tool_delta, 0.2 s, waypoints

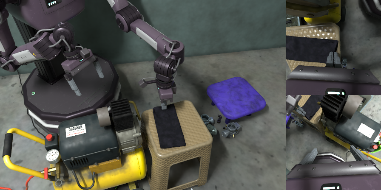R -226 660 668, 26 94 -21, -62 0 -79, 110. L 61 800 666, 0 100 -6, -13 6 99, 3. Camera 1187, -3 74 67, 100 3 0

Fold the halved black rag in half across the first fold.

R500500500 L500516489504500500502
